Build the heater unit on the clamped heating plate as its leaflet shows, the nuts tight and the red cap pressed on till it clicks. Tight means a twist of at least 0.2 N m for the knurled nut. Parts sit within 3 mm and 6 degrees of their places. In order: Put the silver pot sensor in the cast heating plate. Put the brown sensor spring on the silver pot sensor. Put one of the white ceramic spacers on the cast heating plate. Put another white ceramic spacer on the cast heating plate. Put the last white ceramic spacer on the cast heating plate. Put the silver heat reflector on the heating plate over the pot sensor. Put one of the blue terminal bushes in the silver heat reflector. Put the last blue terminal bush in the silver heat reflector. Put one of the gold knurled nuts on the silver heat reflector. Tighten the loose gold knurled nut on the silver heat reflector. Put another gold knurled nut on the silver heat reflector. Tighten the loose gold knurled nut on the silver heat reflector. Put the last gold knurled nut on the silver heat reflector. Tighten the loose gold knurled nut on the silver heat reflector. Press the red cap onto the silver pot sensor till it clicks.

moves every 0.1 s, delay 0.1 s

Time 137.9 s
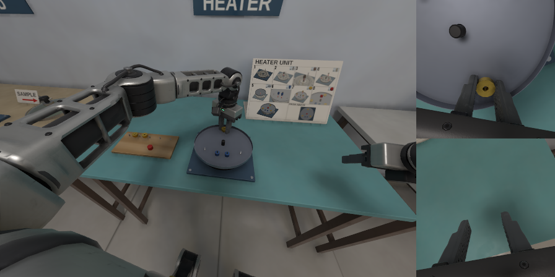C544 R602579309512582556598500478046e629541215 L517599364499600500429500570025e460536322 E517544

hold
L500500499
L500500499500488500500
L500500500500467500500
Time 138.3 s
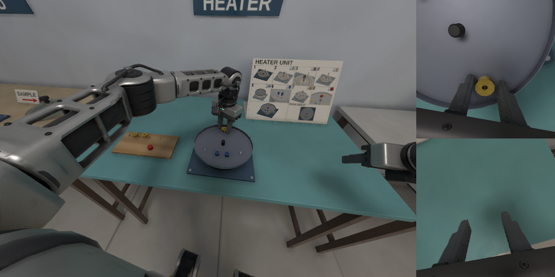C544 R602579309512582556598500478046e629541215 L517599365499600500429500570034e460536322 E517544

L500500500500453500500
L500500500500448500500
L500500500501447500500
L500500500501447500500
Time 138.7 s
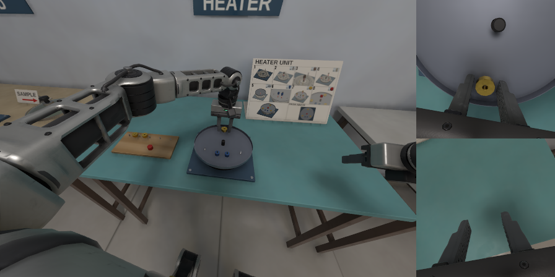C544 R602579309512582556598500478046e629541215 L517599365500600500400500507034e460535322 E517544

L500500500500448500500
L500500500500448500500e500497500
L500500499500448500500
L500499500500448500500
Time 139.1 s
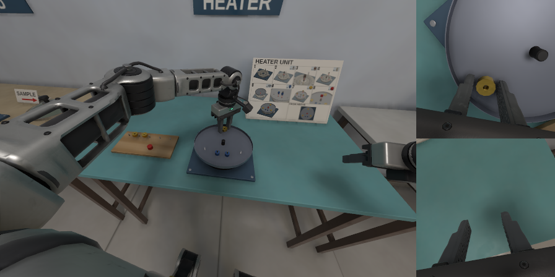C544 R602578309513582556598500478046e629540215 L517598365500600500424500435034e460534322 E517544

L500500500500447500500
L500501500500447500500
L500500500500448500500
L500500500500448500500
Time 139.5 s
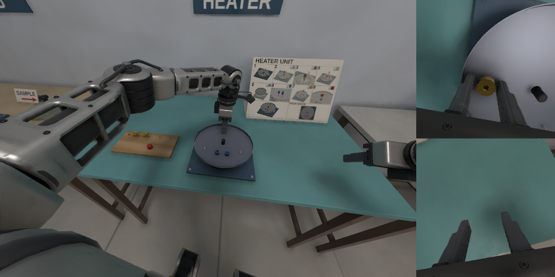C544 R602578309513582556598500478046e629540215 L517598364500600500493500400034e460533322 E517544

L500500500500447500500
L500500500500447500500
L500500500501448500500
L500500500501448501500
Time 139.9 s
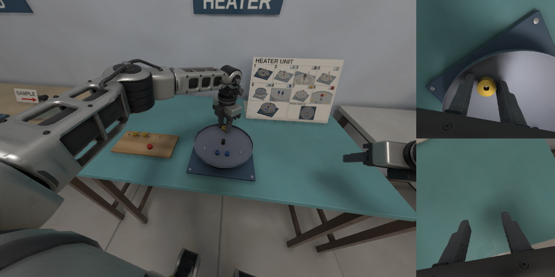C544 R602578309512582556598500478046e629540215 L517598364500600500566500425034e460533322 E517544

L500500500500448500500e502494501
L500499500500447500500
L500499500500447500500
L500500500500448500500
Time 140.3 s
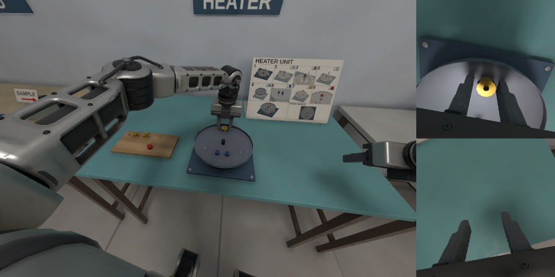C544 R602578309512582556598500478046e629540215 L517598365500600500599500483034e460531322 E517544

L500500500500448500500
L500500500500448500500
L500500500500448500500
L500500500500447500500
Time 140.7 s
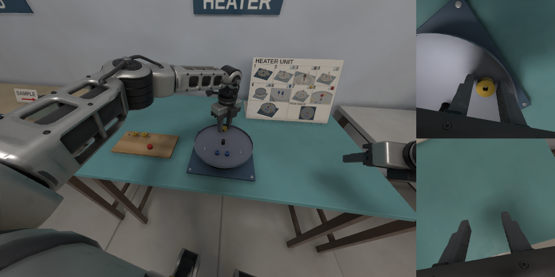C544 R602578309512582556598500478046e629540215 L517598365500600500576500565034e460531322 E517544

L500500500500447500500
L500500500500448500500
L500500500500460501500
L500500499500480501500
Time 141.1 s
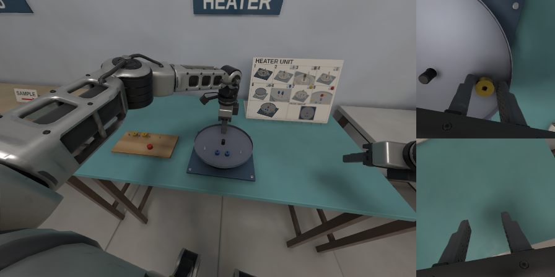C544 R602578309512582556598500478046e629540215 L517598365500600500509500600034e460530322 E517544

hold
hold
L500500500500500499480
hold
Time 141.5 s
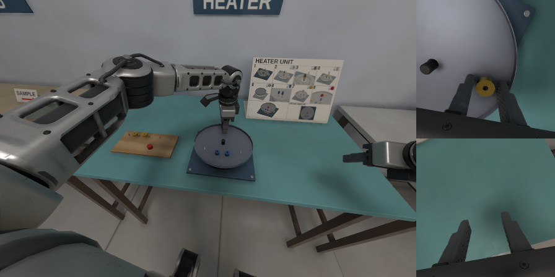C544 R602578309513582556598500478046e629540215 L517598364499600500499500600034e461530322 E517544

hold
hold
L500500501500512500500
L500500501500533500500
L500500501500547500500
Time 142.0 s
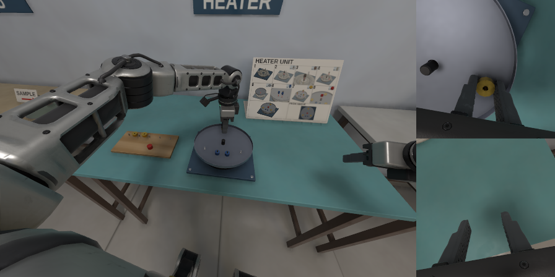C544 R602578309513582556598500478046e629540215 L517598364500600500501500600025e460530322 E517544

L500500500500552500500
L500500500500553500500
L500500500500553500500
L500500500500552500500
